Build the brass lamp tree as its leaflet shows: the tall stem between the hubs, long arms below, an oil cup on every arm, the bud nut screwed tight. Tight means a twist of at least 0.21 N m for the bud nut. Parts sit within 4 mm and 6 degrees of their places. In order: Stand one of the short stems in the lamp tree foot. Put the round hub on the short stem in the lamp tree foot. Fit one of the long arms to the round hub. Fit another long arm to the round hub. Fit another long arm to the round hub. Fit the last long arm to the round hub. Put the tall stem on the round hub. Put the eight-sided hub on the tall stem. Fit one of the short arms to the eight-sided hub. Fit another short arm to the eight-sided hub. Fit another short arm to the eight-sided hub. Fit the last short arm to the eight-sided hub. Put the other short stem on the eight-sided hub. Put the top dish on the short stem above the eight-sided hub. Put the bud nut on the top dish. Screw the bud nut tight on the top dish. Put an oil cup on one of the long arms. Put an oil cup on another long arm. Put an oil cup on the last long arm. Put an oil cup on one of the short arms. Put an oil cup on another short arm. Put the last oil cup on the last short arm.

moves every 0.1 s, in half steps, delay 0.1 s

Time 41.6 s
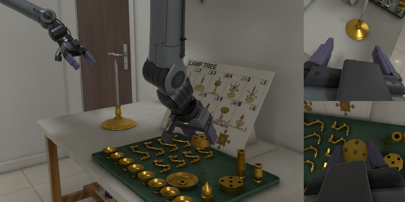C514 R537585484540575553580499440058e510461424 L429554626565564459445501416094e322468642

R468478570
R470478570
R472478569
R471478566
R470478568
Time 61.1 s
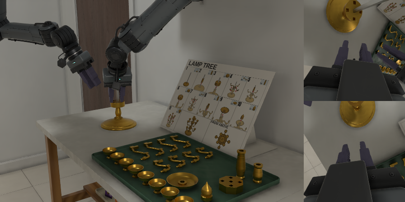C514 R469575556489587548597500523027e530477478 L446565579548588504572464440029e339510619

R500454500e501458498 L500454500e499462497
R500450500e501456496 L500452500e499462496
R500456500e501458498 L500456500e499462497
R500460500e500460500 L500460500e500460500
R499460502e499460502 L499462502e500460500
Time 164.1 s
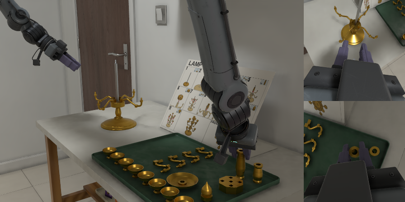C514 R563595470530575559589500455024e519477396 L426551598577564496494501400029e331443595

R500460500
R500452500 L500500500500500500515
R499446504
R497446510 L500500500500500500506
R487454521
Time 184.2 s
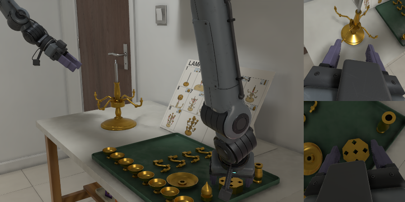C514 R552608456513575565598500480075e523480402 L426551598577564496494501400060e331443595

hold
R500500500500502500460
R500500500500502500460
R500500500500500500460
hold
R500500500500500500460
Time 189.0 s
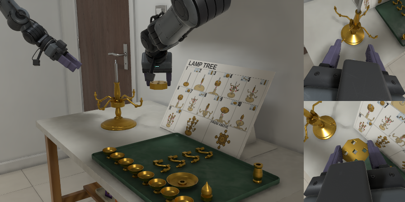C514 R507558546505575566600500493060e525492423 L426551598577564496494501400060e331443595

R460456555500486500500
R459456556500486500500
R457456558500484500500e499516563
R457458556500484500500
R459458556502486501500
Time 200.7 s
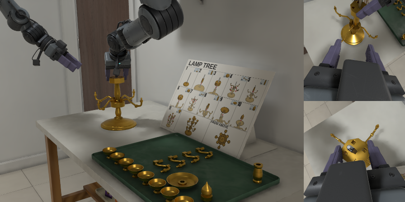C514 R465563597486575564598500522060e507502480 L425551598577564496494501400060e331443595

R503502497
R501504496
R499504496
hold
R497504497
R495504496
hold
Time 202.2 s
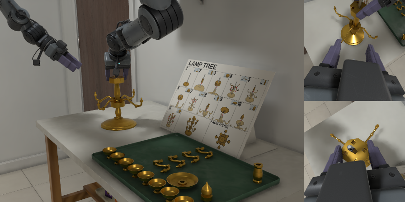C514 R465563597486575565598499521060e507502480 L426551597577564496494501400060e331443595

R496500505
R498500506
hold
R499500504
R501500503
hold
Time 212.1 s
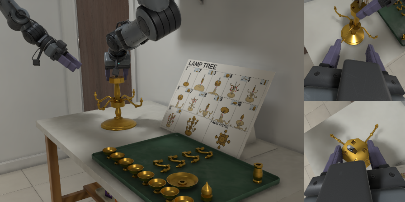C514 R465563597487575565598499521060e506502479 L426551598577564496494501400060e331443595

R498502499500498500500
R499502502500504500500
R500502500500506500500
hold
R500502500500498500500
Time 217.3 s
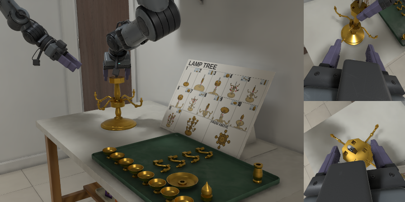C514 R465563597487575565598499521075e506503479 L426551598577564496494501400060e331443595

hold
R500496500 L500496500
R500484500e500484500 L500484500e500484500
R500468500e500466500 L500468500e500466500
R500456500e500458500 L499456502e500456500
R500452500e501458498 L499452502e498452499
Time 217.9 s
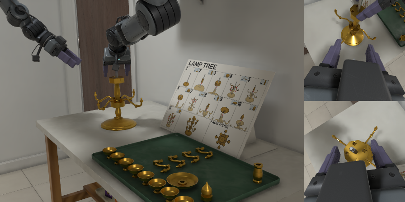C514 R465558597487575565598499521075e506499479 L426546598577564496494501400060e331439595

R500454500e500458500 L500454500e498454499
R500466500e499458502 L500464500e502464501
R500482500e499470502 L500480500e502480501
hold
hold
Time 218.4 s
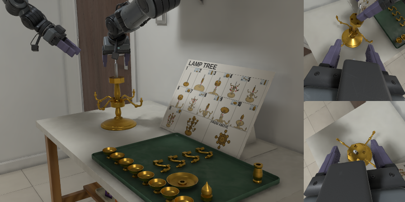C514 R465549597487575565598499521075e506488479 L425537598577564496494501400060e331428595

L501500498
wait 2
R501500498
R501500496 L500500500500500500496
R504498489
R507496477 L500500500500500500489
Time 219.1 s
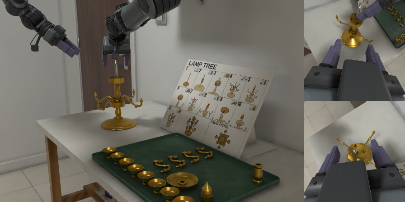C514 R465549596487575565598499521075e506488478 L426537598577564496494501400060e331428595

R514496462
R519492452500500500503 L500500500500500500493
R522494444498498499500
R519498439498494499491 L500500500500500500493
R520504437497488497500
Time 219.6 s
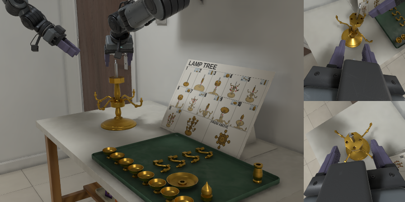C514 R469547585487576564598499521075e511489468 L425537598577564496494501400042e331428595

R520512437493482496480 L500500500500500500493
R517516438491476495500
R518520436492472493484 L500498500500500500496
R518522434490472493500e540480479
R518520434489472495492
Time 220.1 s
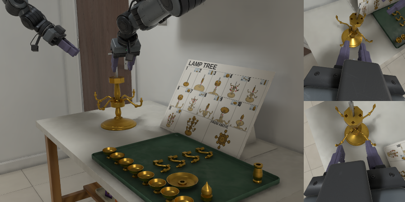C514 R474551567479580556592497539049e520487456 L425537598577564496494501400024e331428595

R520520437489470495500
R520522435489470495492 L500502500
R518522434489472495500
R518522434489472495493
R520522435490472493500
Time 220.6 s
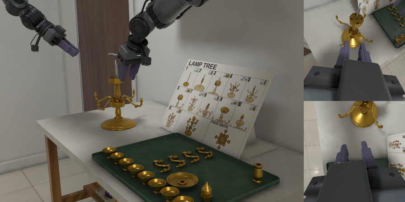C514 R479556549470586541578497563033e529481450 L425537598577564496494501400024e331428595

R522522436490472493496
R520522437492470493500
R520524443494472492500
R520524450495472490500
R519522453497470489500
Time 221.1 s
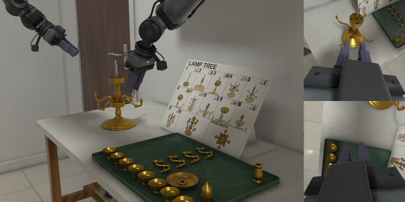C514 R485563530468592524555497584022e536476446 L425537598577564496494501400024e331429595

R521524454499472489500
R521526454499472489500
R521524454499472489500
R521524454499472489500
R521526454499470489500
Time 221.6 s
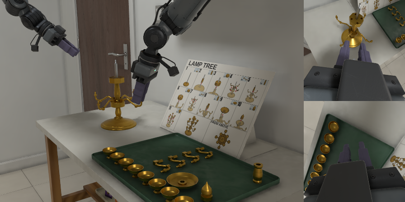C514 R490569519472595515532494595022e538474444 L425537598577564496494501400024e331428595

R521524454500470487500
R521524454500472487500
R519526453499472489500
R521524454501472490500
R522524455501472490500
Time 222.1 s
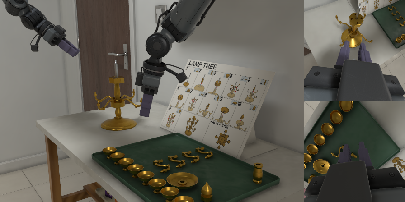C514 R495577506479598508503493600022e540471440 L425537598577564496494501400024e331428595

R521524452499472489500
R522524457499472489500
R521524458500472487500e508490494
R522524457500472487500
R522522455499470489500
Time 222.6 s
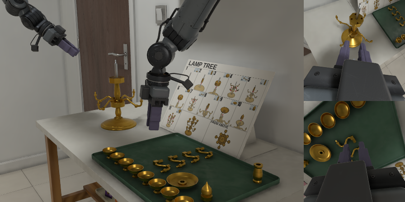C514 R501584492490599503472494596022e542468436 L425537598577564496494501400024e331429595

R521522454499470489500
R521526458501474490500
R518532462501476490500
R513542471500482492500
R507552483499488496500
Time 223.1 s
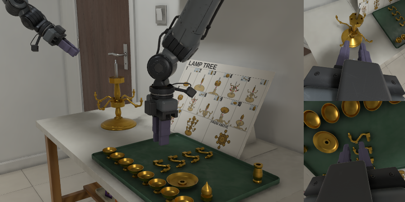C514 R506591481498600501450498587022e542467434 L426537598577564496494501400024e331428595

R504554493
R501550498
R498542499
R500532500
R501524498
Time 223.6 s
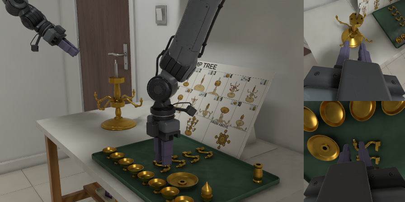C514 R507606479500600501445499584022e536475439 L425537598577564496494501400024e331428595

R501520498
R500518500
R499514502
R499508502
hold
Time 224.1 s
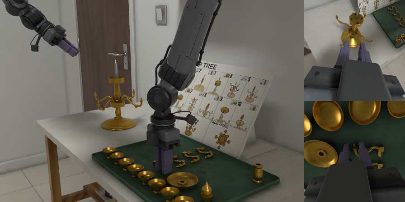C514 R507610479500600501445499584022e534477441 L425537598577564496494501400024e331429595

hold
R500500500
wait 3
L505504497497498501500
L514512488490492505500
L526522477481486509500
L537530463473482513500
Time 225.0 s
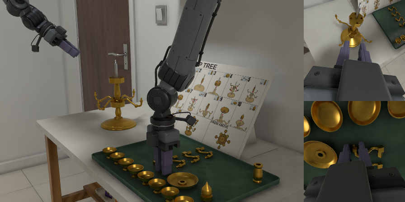C514 R507611479500600501445499584022e533477441 L428539596575566496498495400024e332432595

L546536452467476517500
L558538441464472520500
L564536430461470525500e543566503
L567530425462468528500
L570522423466468529500
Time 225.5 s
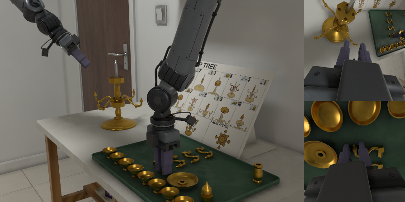C514 R507611479500600501445499584022e533477441 L443549580563577489527465410024e342449595

L571512421470468528500e566568502
L569500427477470528500
L564492436483472526500
L559486445489474522500e573550493
L554480456495476515500
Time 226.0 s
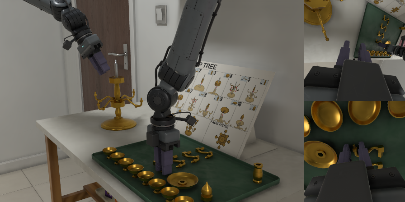C514 R507611479500600501445499584022e533477441 L461550560545588487561458433024e361467593

L548476467500478513500e564532495
L540476473501482509500
L531480482503486505500
L518486489501492503500e530510499
L510492495500496500500
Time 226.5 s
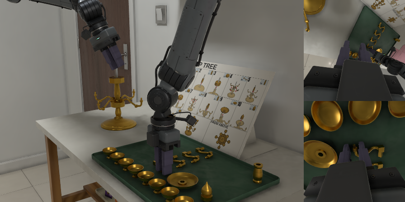C514 R507611479500600501445499584022e533477441 L472544552539592494575464444024e375473592

L504498499500498500500
hold
L500500500
hold
R500502500
R500504500
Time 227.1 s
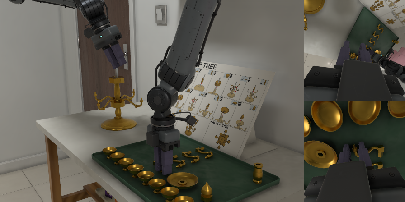C514 R507611479500600501445499584022e533477441 L473544552539592495576465445024e375473592

R500504500
hold
hold
R500500500500500500478
hold
hold
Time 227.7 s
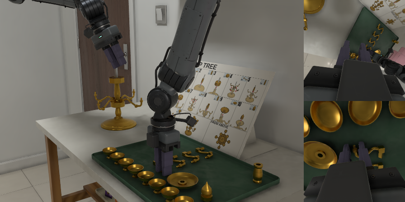C514 R507611479500600501445499584022e533477441 L473544552539592495576465445024e375473592

hold
hold
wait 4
R500496500
R500486500
R500474500
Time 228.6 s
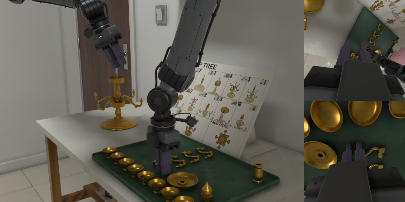C514 R507611479500600501445499584011e533477441 L473544552539592495576465445024e375473592

R500462500
R499454502
R495454509501504504500
R489458515501508511500
R485464522501512517500
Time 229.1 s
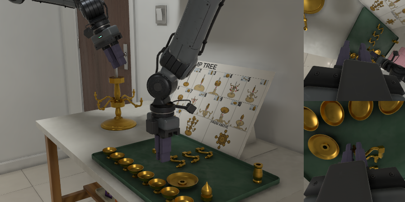C514 R507601480499600501446498584011e538472437 L473544552539592495576464445024e375473592

R483468528500516521500
R481470534499520523500
R479472535501520523500
R479472533501520523500
R479472533499520523500
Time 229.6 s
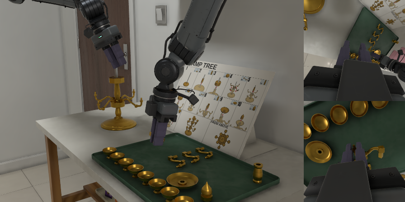C514 R502591488480598503462489592011e541469436 L473544552539592495576465445024e375473592

R479470535501518523500
R479470535501518523500
R480470536501520523500
R480470536501520523500
R479472533501520523500
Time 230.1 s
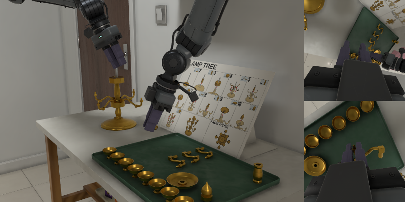C514 R496583498460591510483482597011e541469437 L473544552539592495576465445024e375473592

R479470535501520523500
R480468538501520523500e502500507
R480468538501518525500
R482470536501518523500
R480470536501520523500
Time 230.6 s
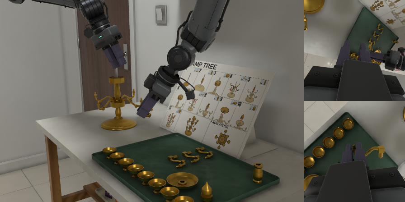C514 R490574509442579521508480598011e541469438 L473544552539592495576465445024e375473592

R480468536501520523500
R482468536501520523500
R482468536501520523500
R482470536501520523500
R484468539501520523500
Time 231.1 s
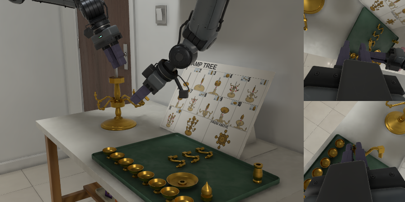C514 R486566518432566532529484594011e539471437 L473544552539592495576465445024e375473592

R482468536501518523500
R482468536501518523500
R484470537501520523500
R484470537499520523500
R482472536500518521500
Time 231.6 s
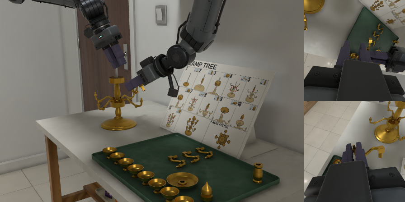C514 R481556529426547547551493586011e535475436 L473544552539592495576465445024e375473592

R477482535502514515500
R471494533501510511500
R467504532502506507500
R466512529
R471514520
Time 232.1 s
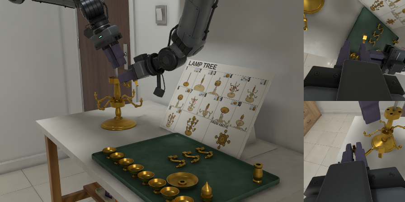C514 R474553538426538555559499581011e530479438 L473544552539592495576465445024e375473592

R479510514
R489506509
R496502505
hold
hold
